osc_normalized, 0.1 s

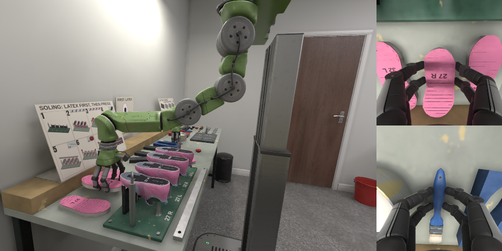R 498 -450 815, 0 0 -100, -9 100 0, 20, tips 19 -17 147, 18 18 146, -18 13 146, -18 -20 147. L 519 316 842, 0 0 -100, 3 100 0, 53, tips 18 35 146, 18 -34 146, -18 -34 146, -18 38 146. Base. Camera 64 866 1219, 24 -95 -18, -97 -25 5

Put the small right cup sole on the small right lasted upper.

[0.000, 0.000, 0.000, 0.000, 0.000, 0.000, 0.66, 0.000, -0.009, 0.001, 0.000, 0.000, 0.000, 0.000, 0.000, 0.000, 0.000, -0.008, 0.000, -0.035, 0.027, 0.167, 0.000, 0.000, 0.000, 0.38, 0.000, 0.000, 0.000, 0.000, 0.000, 0.000, 0.000, 0.000, 0.000, 0.000, 0.000, 0.000, 0.000, 0.000, 0.000]
